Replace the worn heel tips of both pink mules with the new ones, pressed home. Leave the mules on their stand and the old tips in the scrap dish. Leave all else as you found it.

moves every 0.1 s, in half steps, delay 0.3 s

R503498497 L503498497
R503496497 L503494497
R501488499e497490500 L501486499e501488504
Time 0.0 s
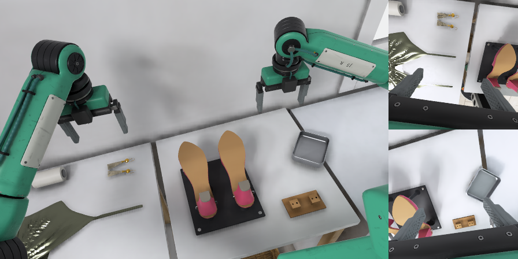C548 R545648395500600500599500516110e630626376 L429624359500600500599500516110e403609279

R501476499e497478500 L503476500e501476504
R503464497e497468500 L504464499e501466504
R503456497e497462500 L503456497e501464507
R503450497e497456500 L503450497e501458507
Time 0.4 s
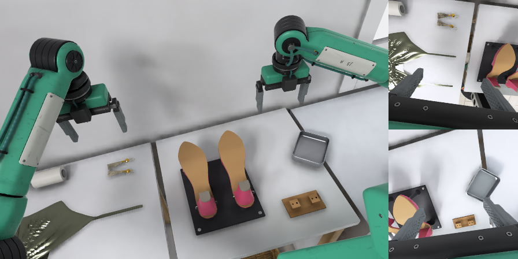C548 R545645395500600500599500516110e630623376 L428622359500600500599500516110e403607279

R501450499e497456500 L503450497e503454506
R501460499e497464500 L503458497e501460504
R504462499e497464500 L503460497e500464506
R504458499e497460500 L501456499e501458504
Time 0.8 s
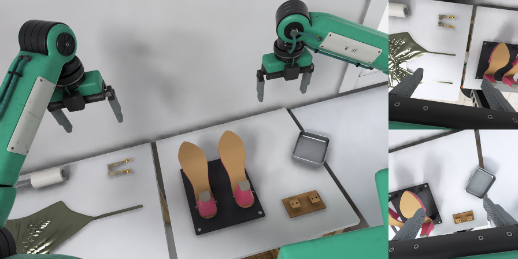C548 R545634395500600500599500516110e630613376 L429611359500600500599500516110e403598279

R503458497e497462500 L501458499e501460504
R503462497e497464500 L503460497e501464504
R501466499e497468500 L503466497e500466503
R501462499e497466500 L503462497e501462504
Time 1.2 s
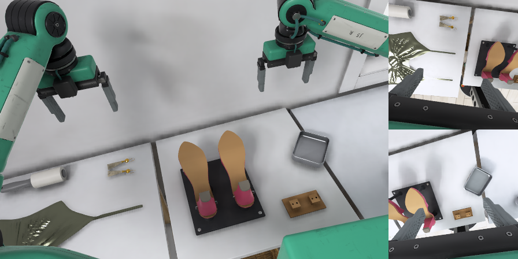C548 R545626395500600500599500516110e630605376 L428603359500600500599500516110e403589279

R501464499e497466500 L504462499e501464504
R503464497e497466500 L504462499e500466506
R504462499e497464500 L503460497e500464506
R504456499e497460500 L503456497e501458504
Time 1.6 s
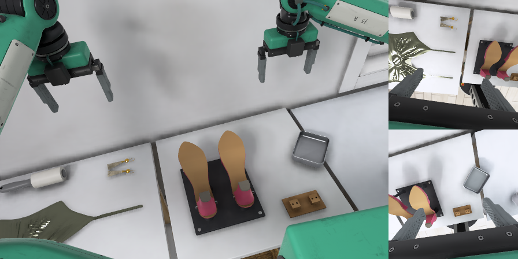C548 R545618395500600500599500516110e630597376 L429595359500600500599500516110e403582279

R503458497e497462500 L503460497e501460504
R503462497e497464500 L503462497e501462504
R501464499e497466500 L501462499e501464504
R503466497e497468500 L501464499e501466504
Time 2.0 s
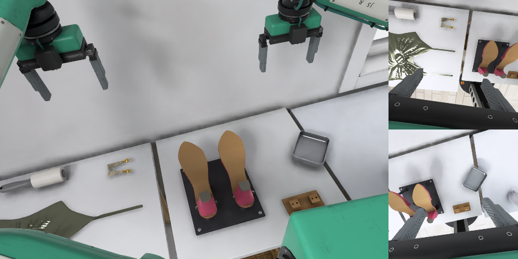C548 R545610395500600500599500516110e630589376 L429587359500600500599500516110e403573279

R503466497e497468500 L504464499e501466504
R503466497e497470500 L504466499e500468506
R503466497e497466500 L503466497e500464503
R503472497e500470500 L503472497e500466500
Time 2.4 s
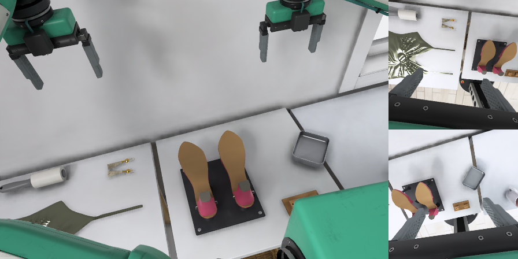C548 R545603395500600500599500516110e630582376 L428580359500600500599500516110e403566279

R504482499e499482501 L503482497e500478503
hold
R501498499
hold
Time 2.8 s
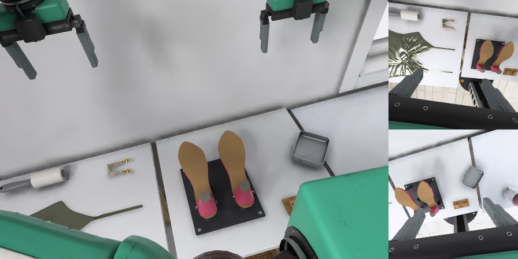C548 R545598395500600500599500516110e630576376 L428574359500600500599500516110e403559279

hold
hold
R497510486500500500460e500492500
R490526473500498500460e504482499
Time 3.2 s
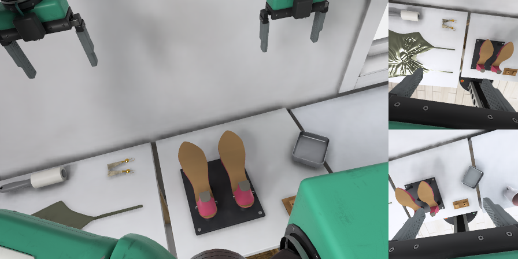C548 R545598395500600500599500516110e630576376 L428575359500600500599500516110e403560279

R477550455501498501460e506468497
R467570437501498501460e496476499
R461580422500498500476e482504502
R458588414499496501500
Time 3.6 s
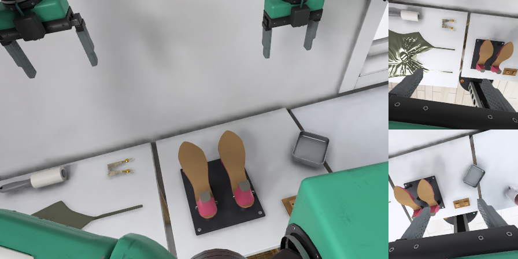C548 R541606388500600500599500517059e631572376 L428574359500600500599500516110e403560279

R454592415
R453590420499498501500
R456588420500496500500
R454586418
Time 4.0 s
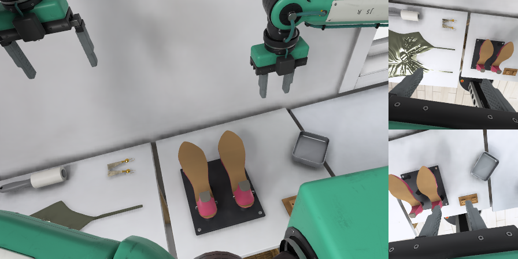C548 R531626371500600500598500519046e625577377 L428574359500600500599500516110e403560279

R454586418500496503500
R456586420
R463572430500498500500
R470560439500498500500
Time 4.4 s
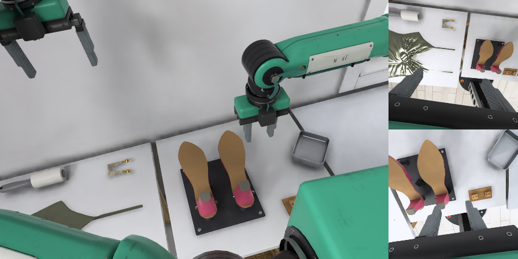C548 R521646353500600500598500522046e613588376 L428574359500600500599500516110e403560279

R479542459
R487526476
R496510490
R501502496
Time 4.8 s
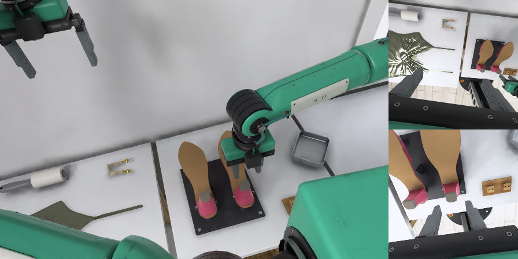C548 R514658343500600500597500523046e602596373 L428574359500600500599500516110e403560279

R503498497500498500500
hold
hold
hold
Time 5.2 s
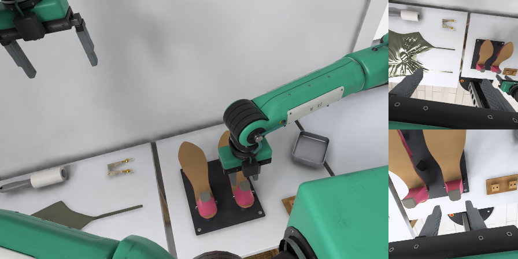C548 R514659342500600500597500523046e601597373 L429574359500600500599500516110e403560279

hold
R504496499
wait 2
R504498499
hold
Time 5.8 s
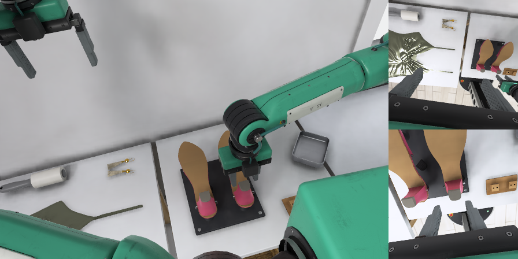C548 R514658342500600500597500523046e601597373 L428574359500600500599500516110e403560279

hold
R503512503
R504528507
R506540508
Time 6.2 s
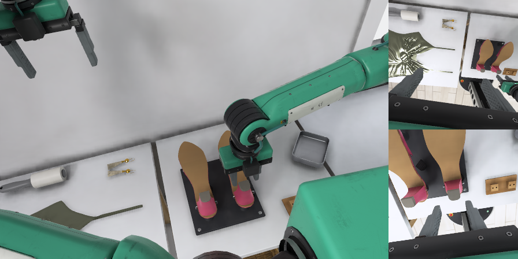C548 R514658342500600500597500523046e602597373 L428574359500600500599500516110e403560279

R507542507
R506532503
R504520501
R503510500
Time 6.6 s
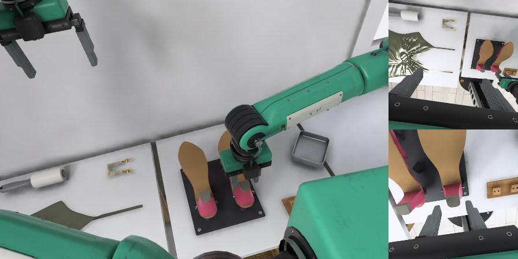C548 R515667344500600500597500523046e603600373 L428574359500600500599500516110e403560279

R501502499
hold
R501498499501500501460
R503498497501500501460
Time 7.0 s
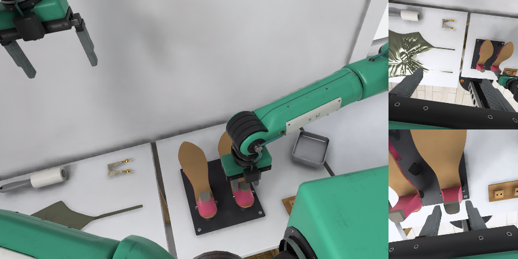C548 R515669344500600500597500523046e603602372 L428574359500600500599500516110e403560279

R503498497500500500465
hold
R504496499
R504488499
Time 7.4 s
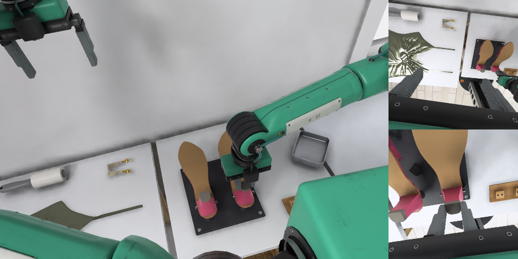C548 R515669344500600500597500523027e603602372 L428574359500600500599500516110e403560279

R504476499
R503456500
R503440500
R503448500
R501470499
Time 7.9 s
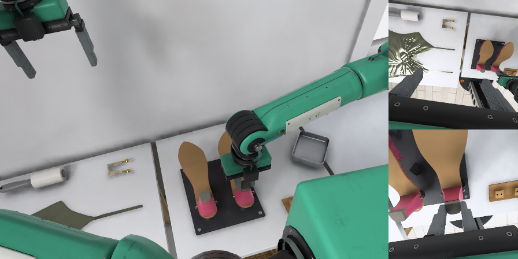C548 R515664344500600500597500523027e603600373 L428574359500600500599500516110e403560279

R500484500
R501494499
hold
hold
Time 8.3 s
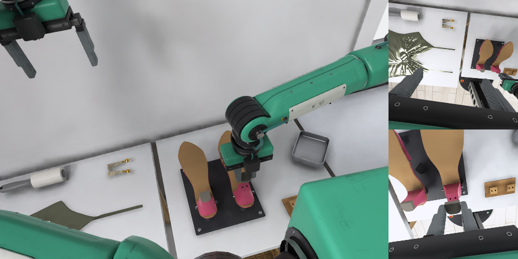C548 R515658344500600500597500523027e603596373 L428574359500600500599500516110e403560279

R516498507
R531498520
R554498539
R572500558
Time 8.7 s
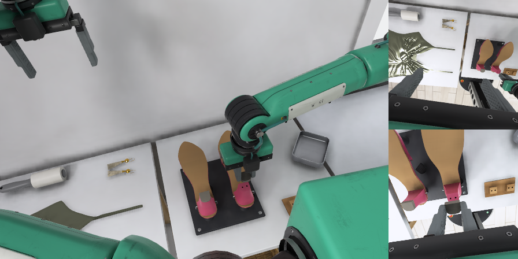C548 R516658345500600500597500523027e604596374 L428574359500600500599500516110e403560279

R587500569
R594498573
R595500574
R592504574
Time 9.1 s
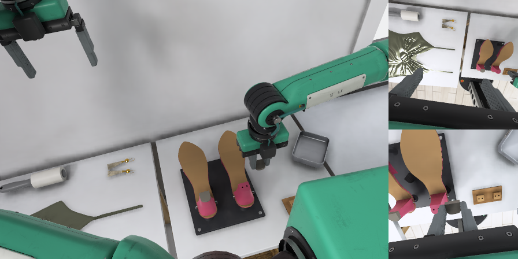C548 R533658359500600500597500523027e621594376 L429574359500600500599500516110e403560279

R594512573
R594524573
R590540566
R584556560
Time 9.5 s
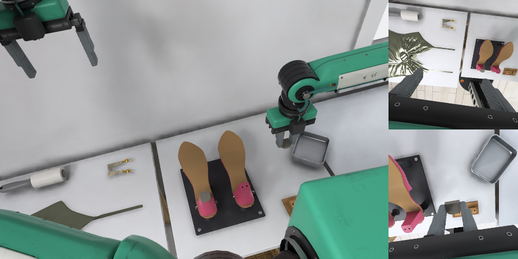C548 R550660373500600500597500524027e643593374 L428574359500600500599500516110e403560279

R578568558
R572576555
R555584544
R536586527
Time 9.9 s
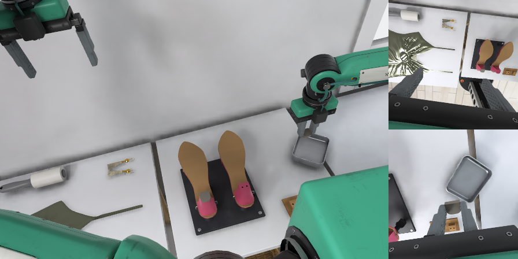C548 R568671387500600500597500523027e658597369 L429574359500600500599500516110e403560279

R517576511
R506560503
R500542500
R500526497
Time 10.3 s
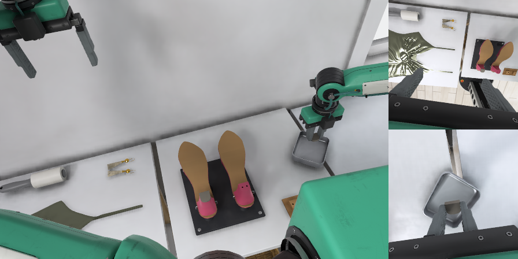C548 R577691395500600500597500523027e660604366 L429574359500600500599500516110e403560279

R501510496
R503502497
hold
hold
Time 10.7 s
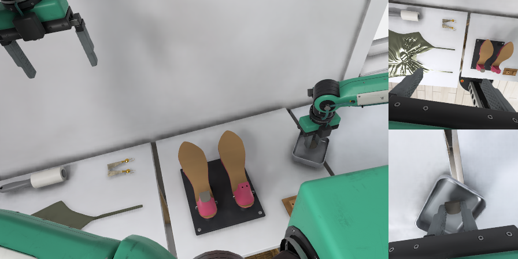C548 R577696394500600500597500523027e659608365 L428574359500600500599500516110e403560279

R501498499499500501515
R501498499499500501509
hold
hold
R501494499
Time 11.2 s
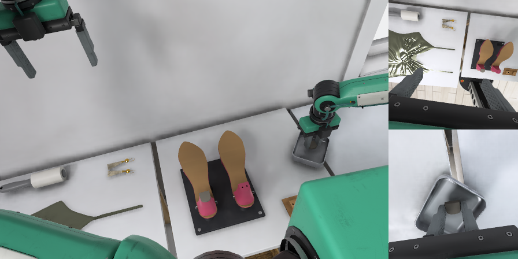C548 R577696394499600500597501523040e659608365 L428574359500600500599500516110e403560279

R503480500
R500464497499504501506
R487448485487512504500
R469442469473522507500
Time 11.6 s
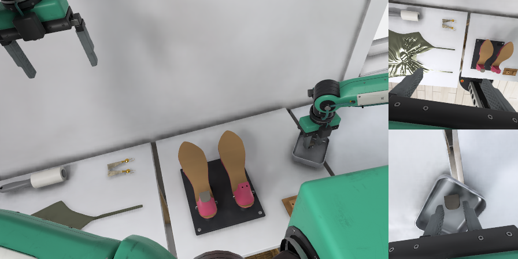C548 R577695395499600500597501523036e660607365 L428574359500600500599500516110e403560279

R447458456460532512500
R433482445449540514500
R428496440445546516500
R428498440445546516500
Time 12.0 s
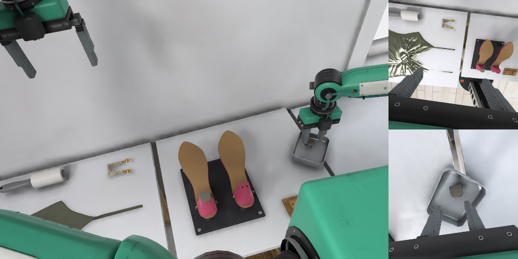C548 R572685390495599487599507511042e658606366 L429574359500600500599500516110e403560279

R430494442445546519500
R432492447445546519500
R430494448445546516500e484558479
R428496451446544517500e484560473
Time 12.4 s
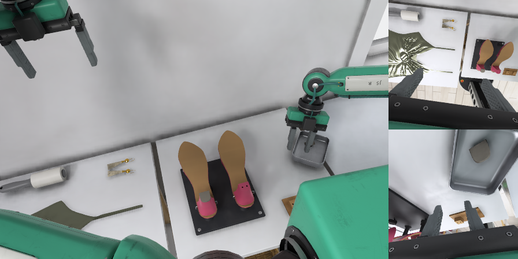C548 R554684376470582451594515468042e653617364 L428574359500600500599500516110e403560279

R429500452453540516500
R432508450460534512500
R440518449476520507500
R452526452490510504500
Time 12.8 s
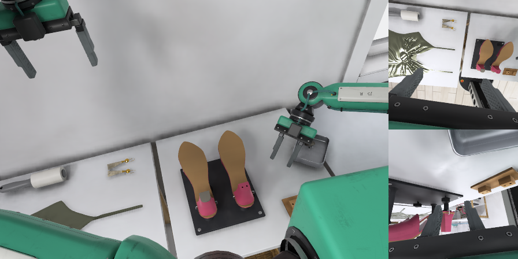C548 R538683366443554438576505435042e650630359 L428574359500600500599500516110e403560279

R466522463
R480516477
R491506489
hold
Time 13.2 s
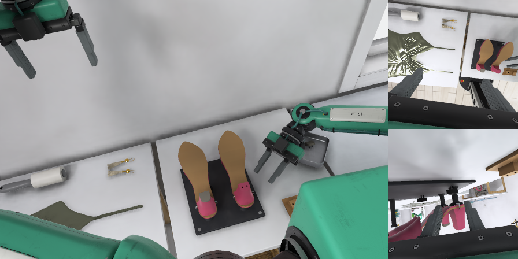C548 R527688357436545438569500428042e645638355 L428574359500600500599500516110e403560279

hold
hold
R490506487500498500500
R479514476500496500500
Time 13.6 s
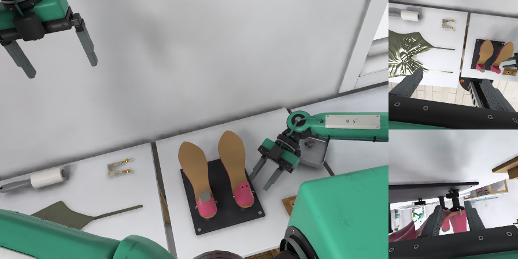C548 R526689355435545438569500428042e644639354 L429574359500600500599500516110e403560279

R474520469500496500500
R473518470503496500500
R479514476
R489508483500500500500
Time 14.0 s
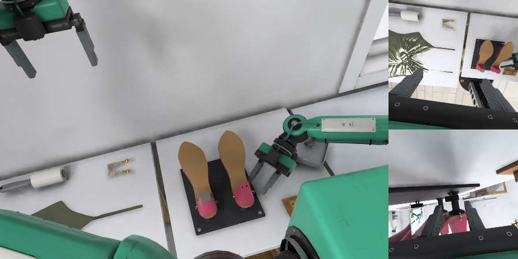C548 R521693351437545437571500430042e640641354 L428574359500600500599500516110e403560279

R497506492
R500500497500500500460
R501498499500500500460
R501498499500500500469
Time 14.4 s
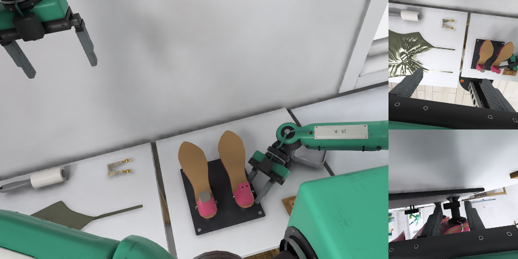C548 R518694348438545436571500430041e637643353 L428574359500600500599500516110e403560279

hold
R504496499
R511492506
R520486517
R534484531500504500500
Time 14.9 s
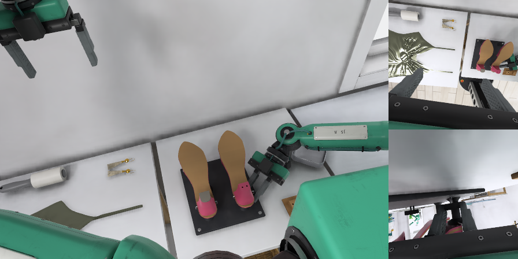C548 R518694348438545436571500430025e637643353 L428574359500600500599500516110e403560279

R545486539501512501500
R550492538503534500500
R551500531503552500500e599490471
R548504522503560500500e599490465
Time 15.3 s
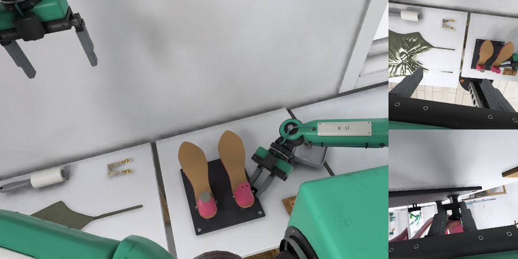C548 R523692353436546438570500428025e643640353 L428574359500600500599500516110e403560279

R540506517504556499500
R530512513503542500500
R520516508501526501500
R510518504500514500500
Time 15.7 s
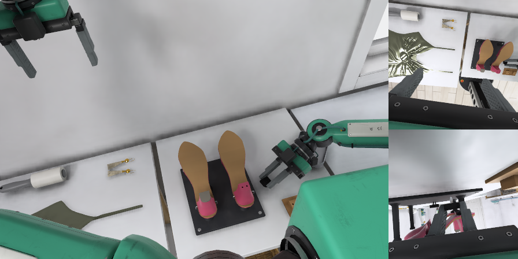C548 R534693360417548471534502406025e664638347 L429574359500600500599500516110e403560279

R504514501
R501508499
hold
hold
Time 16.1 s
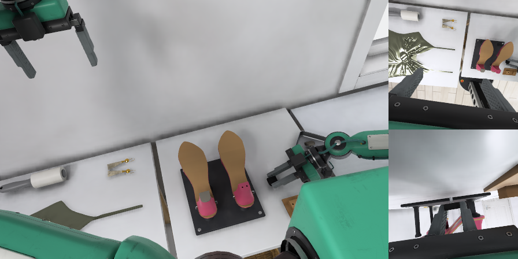C548 R537696361414548482522502402025e668639344 L428574359500600500599500516110e403560279

hold
R501500499501500499521
hold
hold
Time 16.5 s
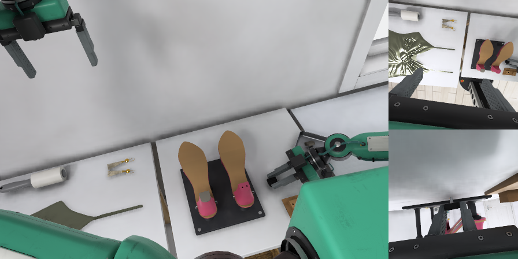C548 R537696361414548482522503402025e668639343 L429574359500600500599500516110e403560279

hold
R510494499500498500500
R523488503
R534480505507490496500
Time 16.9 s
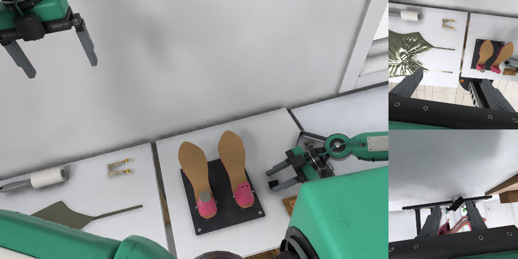C548 R537697361414548483521503402046e667639344 L428574359500600500599500516110e403560279

R535474504515478490500
R524476498525464483500
R508486491534452477500
R496490490538444476500
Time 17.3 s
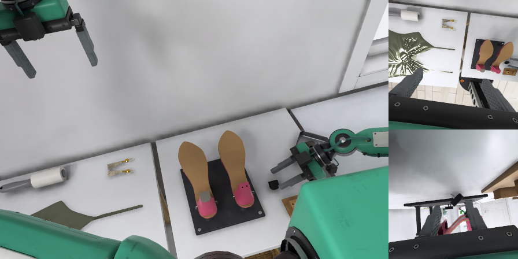C548 R543693362419554477533509406046e671634345 L429574359500600500599500516110e403560279

R493492493539444474500
R493492496541444473500
R494492494539444474500
R496490496538444473500
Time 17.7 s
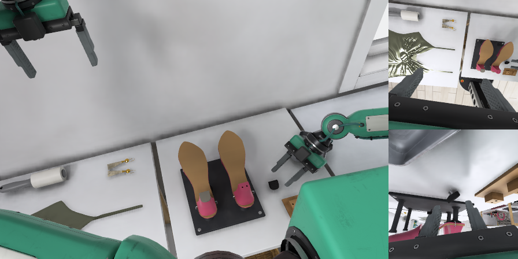C548 R543691361439573468566522428046e663624357 L428574359500600500599500516110e403560279

R496490496538444473500e421444549
R496490499539444474500 Le501494501
R494488500539444474500
R494486503538448476500
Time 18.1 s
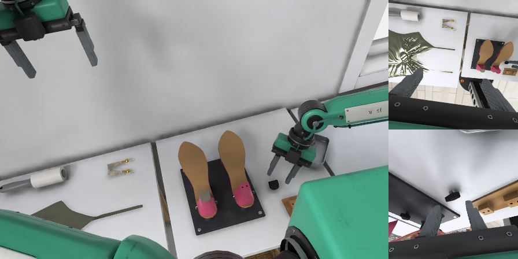C548 R541689361473593474595521475046e647613368 L428574359500600500599500516110e403560279

R494488503532454479500
R496488501525464483500
R497492500517478489500
R500496500508488494500
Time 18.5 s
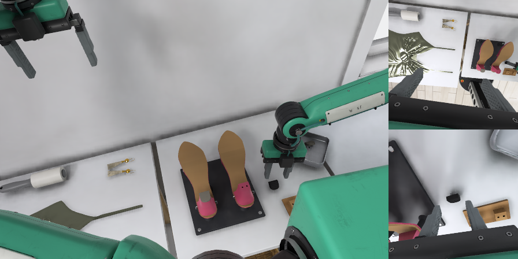C548 R539687361495600494599505515046e631602374 L428574359500600500599500516110e403560279

R501498499504496499500
hold
R503498497500500500500
hold
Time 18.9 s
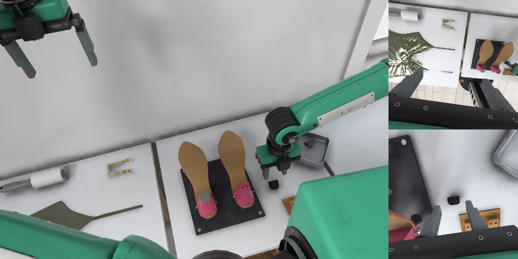C548 R539686362500600501597500523046e626599375 L429574359500600500599500516110e403559279

R501502496507500501500
R501508493518500504500
R504516487534500508500
R506522480552502512500
